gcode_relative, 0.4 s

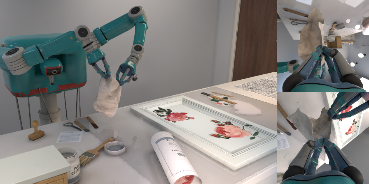R 480 131 243, 28 40 -87, 89 24 39, 0, tips 0 -5 124, 6 0 127, 0 9 126, -8 0 128. L 458 217 189, 40 -73 -55, 51 67 -53, 1, tips 0 6 126, 8 0 128, 0 -9 126, -7 0 126. Camera 1606 -475 566, -78 54 -30, 57 82 1

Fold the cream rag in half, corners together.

T1 G91 G1 X-6.9 Y0.7 Z0.9 A-0.8 B-1.7 C5.8 S0.0
T2 G91 G1 X-3.5 Y7.1 Z11.1 A7.1 B2.6 C-4.3 S0.0
